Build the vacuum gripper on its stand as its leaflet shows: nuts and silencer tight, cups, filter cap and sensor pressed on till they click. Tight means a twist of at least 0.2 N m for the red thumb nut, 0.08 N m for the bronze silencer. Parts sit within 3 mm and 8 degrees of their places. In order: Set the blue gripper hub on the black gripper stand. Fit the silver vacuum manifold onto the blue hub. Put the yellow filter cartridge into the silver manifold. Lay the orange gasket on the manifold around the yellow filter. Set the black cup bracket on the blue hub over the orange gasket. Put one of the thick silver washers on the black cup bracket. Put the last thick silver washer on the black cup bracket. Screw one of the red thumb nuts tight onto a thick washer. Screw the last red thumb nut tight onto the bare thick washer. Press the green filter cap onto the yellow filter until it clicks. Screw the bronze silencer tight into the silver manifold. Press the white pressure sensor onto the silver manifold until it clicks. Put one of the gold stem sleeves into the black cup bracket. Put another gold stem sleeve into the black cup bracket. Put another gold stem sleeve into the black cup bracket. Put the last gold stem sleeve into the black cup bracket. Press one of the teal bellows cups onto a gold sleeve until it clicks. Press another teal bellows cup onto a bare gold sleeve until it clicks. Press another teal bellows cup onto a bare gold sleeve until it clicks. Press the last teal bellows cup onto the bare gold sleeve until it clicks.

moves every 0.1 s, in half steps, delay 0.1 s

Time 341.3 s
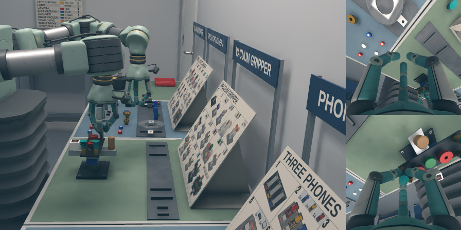C518 R445606540497600499413497451009t500488645i511507646m489505646e456537472 L469598599500600500595500470017t500517647i514492647m485492646e411535639

R498512498
R498510496
Ri493495496m508496496
R498496498
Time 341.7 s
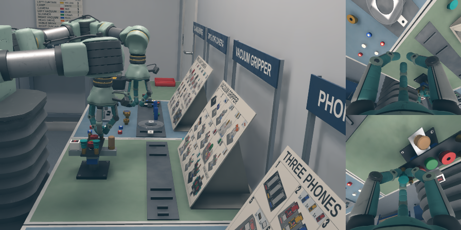C518 R445608541497600499413497451009t500487645i511506645m489505646e456538472 L469598599500600500595500470017t500517647i514492647m485492646e411535639

hold
hold
hold
R498496498
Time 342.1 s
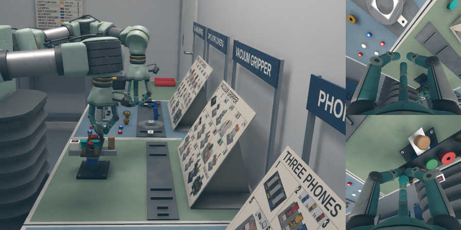C518 R445608540496600499413497451009t500487645i511506645m489505646e456538472 L469598598500600500595500470017t500517647i514492647m485492646e411535639

hold
Rt500504498i495497497m506498497 Lt500506500i505497500m496497500
Rt500501500i499499500m501499500 Lt500507500i506497500m495496500
Rt500499500i501500500m499500500 Lm495497500
Rt500497500i502501500m498501500
Rt500496500i503502500m497502500
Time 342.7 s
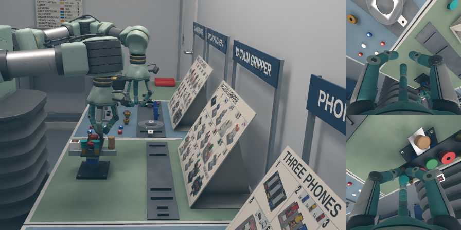C518 R445607540497600499413497451012t500486645i513507646m488506646e456538472 L469598599500600500595500470030t500523647i520489647m480488646e411535639

Rt500496500i503502500m496502500
Rt500498500m496502500
Rt500498500i503502500m496502500
R498492496t500498501m497502501 L504498496
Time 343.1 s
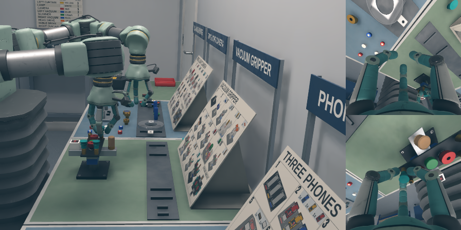C518 R445607541497600499413497451019t500482645i515509646m484508646e456538472 L469598599500600500595500470031t500524647i520489647m480488646e411535639

R498470496t500497501 L522506493
R498442492500502500500i501501501 L549516489500496500500
R501410480500506500500m500501500 L581528483500488500500
R502400458500512500500 L607536478500478500500
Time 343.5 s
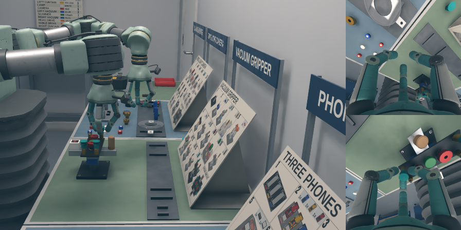C518 R445603540497600499413497452025t500479646i518510646m482510647e456533471 L473600598500600500595500470031t500524647i520489647m480488646e416536636

R507416419500518498500 L623540475500466498500
R507448385500524498500 L631544472502458498500
R510480361500528498500 L633544472502454498500
R509500355500530498500 L630546470502454498500
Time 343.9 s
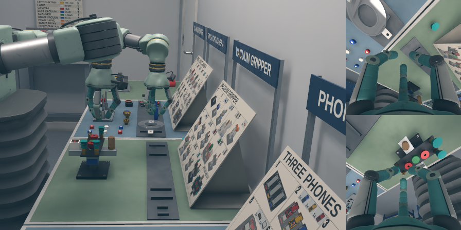C518 R446591526498600500408498462025t500479646i518511647m482510647e456526456 L494607594499600500600501490031t500524647i520489647m480488646e430541622

R510508359498530498500 L619552473500458498500
R510512363498530498500 L603558478500464498500
R510512363498532500500 L571560486500474498500
R510514359500532500500 L542558492502482498500
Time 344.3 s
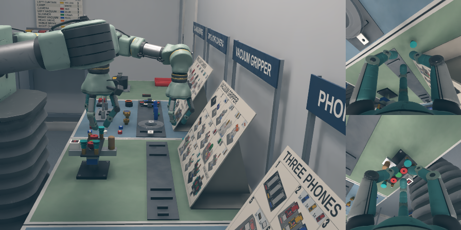C518 R448593504499600500403499478025t500479646i518511647m482510647e453528435 L512616590499600500599501511031t500524647i520489647m480488646e443548602

R509514353500534498500 L518542495
R509514351500532498500
R511514351498532498500
R511514353498530498500 L496498500500500498500
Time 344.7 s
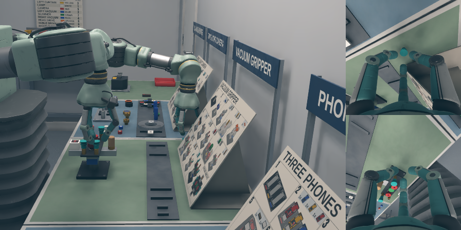C518 R450595481499600500400499495025t500479646i518511647m482510647e445530411 L515622590499600500599501515031t500524647i520489647m480488646e445552597

R511514355498526498500
R510514361500522498500 L494498500
R509510381500516500500
R507508407
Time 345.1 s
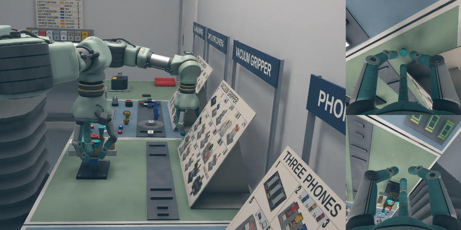C518 R452597462500600500400500507025t500479646i518511647m482510647e431533392 L515622590500600500599500515031t500524647i520489647m480488646e445552597

R503504442498506500500
hold
hold
hold
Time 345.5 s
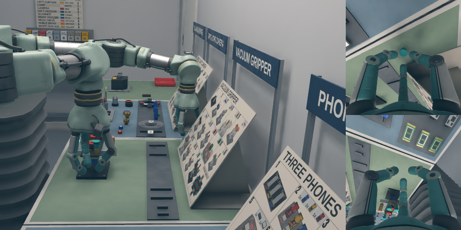C518 R453598452500600500401500511025t500479646i518511647m482510647e426534387 L515622590500600500599500515031t500524647i520489647m480488646e445552597

R498496500
hold
hold
hold
R498496504 L494496502
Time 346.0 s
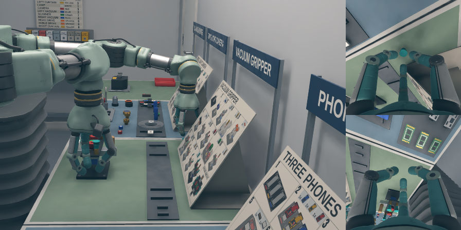C518 R453598452500600500401500511025t500479646i518511647m482510647e426534387 L515622590500600500599500515031t500524647i520489647m480488646e445552598

hold
hold
hold
hold
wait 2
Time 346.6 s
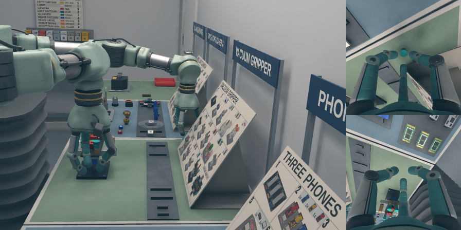C518 R453598452500600500401500511025t500479646i518511647m482510647e426534388 L515622590500600500599500515031t500524647i520489647m480488646e445552598

hold
L494510500
L494524500
L494538498
L496542498
L496538498
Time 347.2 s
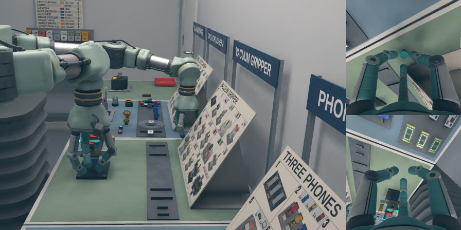C518 R453598452500600500401500511025t500479646i518511647m482510647e426534388 L515627590500600500599500515031t500524647i520489647m480488646e445555597

L496528498
L494516500
L494506500
hold
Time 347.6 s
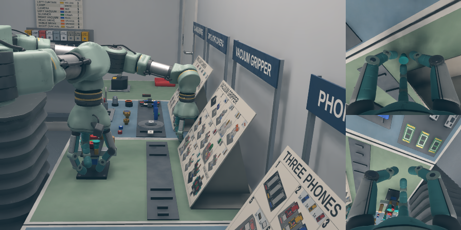C518 R453598452500600500401500511025t500479646i518511647m482510647e426534388 L515631590500600500599500515031t500524647i520489647m480488646e445558596

hold
hold
Lt500495500i495503500m504502500
hold
Lt500495500i494503500m504502500
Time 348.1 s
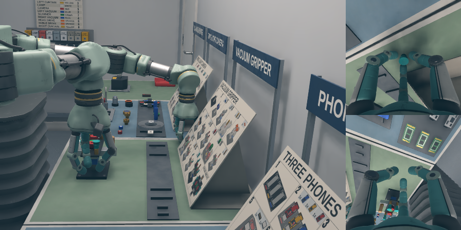C518 R453598452500600500401500511025t500479646i518511647m482510647e426534388 L515631590500600500599500515024t500520647i517490647m482490647e445558596

Lt500495500i494503499m504502500
Lt500495500i494503499m504502500
Lt500495500i495503500m504503500
Lt500498499i497502499m503502499
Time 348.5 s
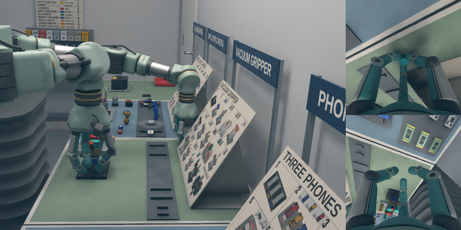C518 R453598452500600500401500511025t500479646i518511647m482510647e426534388 L515631590500600500599500515016t500516647i513493648m485491647e445558596

Lt500495497i493504496m507504496
Lt500492495i489506492m511506493
Lt500491495i489506493m511506494
L484492499
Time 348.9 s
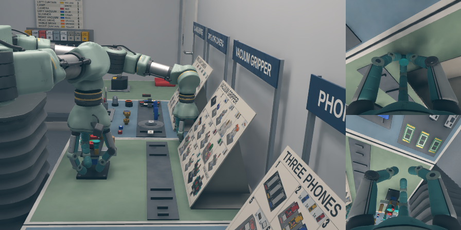C518 R453598452500600500401500511025t500479646i518511647m482510647e426534388 L515631590500600500599500515014t500515646i512493646m486492646e445558596

L462484496m510506495
L436472494500504500500
L411460485500510500500
L392452474498516500500
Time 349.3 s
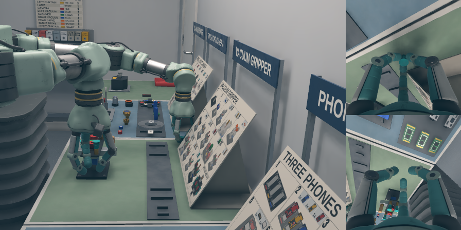C518 R453598452500600500401500511025t500479646i518511647m482510647e426534388 L506627589500600501599500512014t500515646i512493646m486491646e440554607

L383444457498524500500
L376440439498530500500
L377438425500536500500
L377438415500540502500
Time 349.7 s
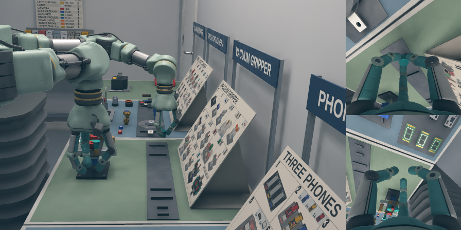C518 R453598452500600500401500511025t500479646i518511647m482510647e426534388 L490619581501600500600499499014t500515646i512493646m486491646e432548621

L379438413500544502500
L381436411500546502500
L381436411500546502500
L382436409500546502500
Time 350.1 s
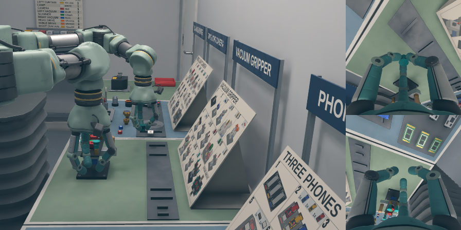C518 R453598452500600500401500511025t500479646i518511647m482510647e426534388 L469609566501600501596499473014t500515646i512493646m486491646e429541624

L382436409500546502500
L382438409500546502500
L381438411500544502500
L382442411498540502500
